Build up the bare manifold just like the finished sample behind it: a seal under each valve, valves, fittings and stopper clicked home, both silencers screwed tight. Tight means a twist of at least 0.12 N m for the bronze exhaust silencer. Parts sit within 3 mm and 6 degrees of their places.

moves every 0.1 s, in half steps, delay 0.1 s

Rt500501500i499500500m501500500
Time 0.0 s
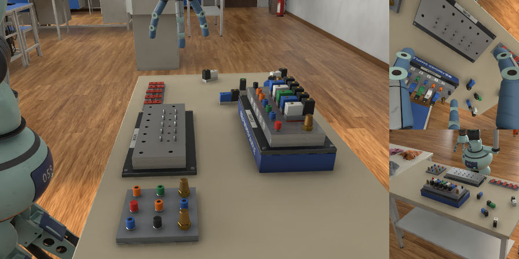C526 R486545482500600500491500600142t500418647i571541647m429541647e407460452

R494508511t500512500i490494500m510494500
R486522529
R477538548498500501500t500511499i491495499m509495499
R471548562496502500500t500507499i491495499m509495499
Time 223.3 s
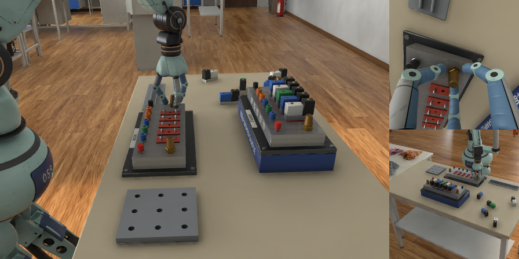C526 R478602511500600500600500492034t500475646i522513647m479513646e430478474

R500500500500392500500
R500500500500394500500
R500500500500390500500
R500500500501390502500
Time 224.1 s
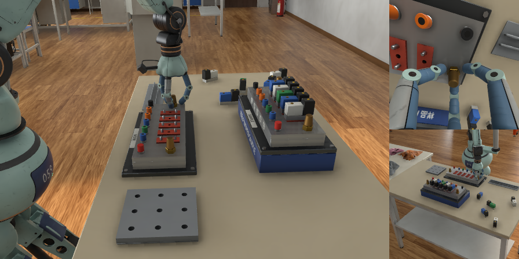C526 R478602511500600500523500597034t500475646i522513647m479513646e430478473

hold
hold
Rt500504500i496498500m504497500
hold
Rt500504500i496498500
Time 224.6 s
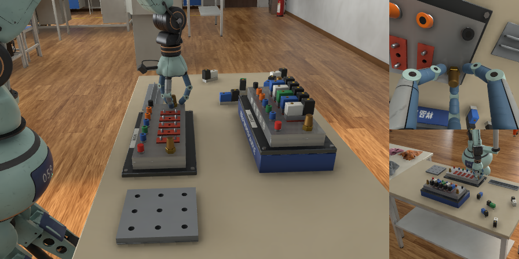C526 R478602511500600500522500598033t500476646i522512647m479512646e430478473

Rt500504500i496497500m504498500
Rt500504500i496497500m504498500
Rt500504500i496497500m504498500
Rt500499500i495498500m504498500
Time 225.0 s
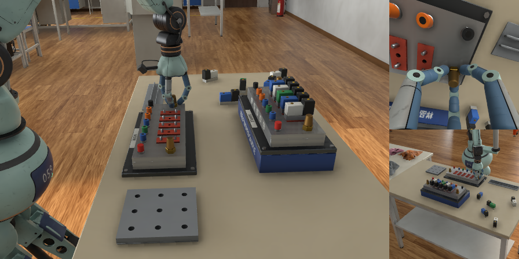C526 R478602511500600500522500597022t500481646i517509647m484509647e430478473

Ri495498500m500499500
Rt500506498i493496497m507496497
Rt500512495i487493492m514492492
R500502500500504500500t500512495i487493491
R500500500500516500500i487493492
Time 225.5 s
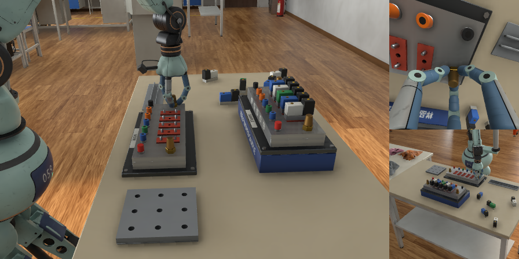C526 R477602511500600500523500597017t500483646i513508647m486508646e430478473

R502500499500532500500
R502500499500558500500i486493492m513492492
R500500500500580500500t500511495i485494492m512491492
R500500500500580500500
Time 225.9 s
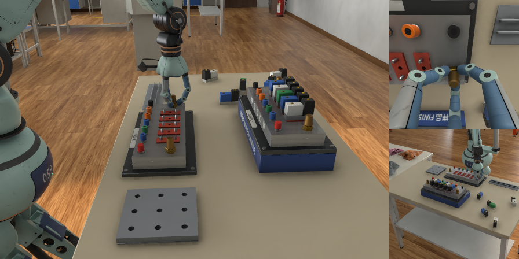C526 R478602511500600500553500585017t500483646i515505646m488510646e430478473

R498498501500574500500t500513494i480496490m511487492
R498498501500570500500t500514493i478496489m512485491
R501500502500564500500t500515493i477497488m512483490
R501498502500542500500m511482491
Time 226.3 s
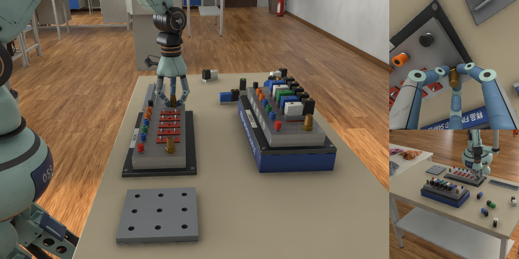C526 R478602511500600500590500544017t500483646i516504646m490512645e430478473

R501498502i476500489m510479491
Ri478502490m510478489
hold
Rt500511494i485499493m511485491
R501498497500494500500t500504498i495501498m503494498
